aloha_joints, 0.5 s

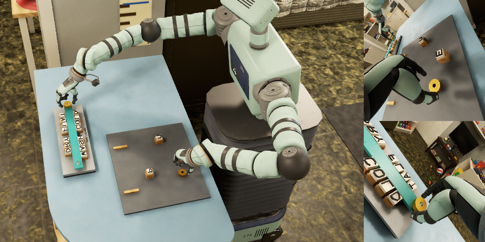R joints 84 35 -60 50 80 -63 39, 742 -152 56, 1 0 -100, 98 22 1, 22, tips 13 15 104, 13 63 105, 6 36 63. L joints 86 98 -96 134 97 -29 -1, 394 238 47, -1 -1 -100, -52 86 0, 27, tips 12 -12 104, 13 -67 105, 5 -36 62. Torso joints 178. Base. Camera 764 1157 1308, -25 -65 -72, -96 28 8
[1.506, 1.715, -1.684, 2.336, 1.687, -0.513, -0.019, 0.34, 0.012, -0.012, 0.104, 0.013, -0.067, 0.105, 0.005, -0.036, 0.062, 1.473, 0.617, -1.041, 0.876, 1.392, -1.092, 0.681, 0.27, 0.013, 0.015, 0.104, 0.013, 0.063, 0.105, 0.006, 0.036, 0.063, 0.178, 0.000, 0.000, 0.000]

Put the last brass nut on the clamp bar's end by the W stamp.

[1.479, 1.678, -1.724, 2.315, 1.574, -0.456, 0.019, 0.34, 0.012, -0.012, 0.104, 0.013, -0.068, 0.105, 0.005, -0.037, 0.062, 1.476, 0.622, -1.040, 0.884, 1.393, -1.098, 0.686, 0.27, 0.012, 0.015, 0.104, 0.013, 0.063, 0.105, 0.006, 0.037, 0.062, 0.177, 0.000, 0.000, 0.000]
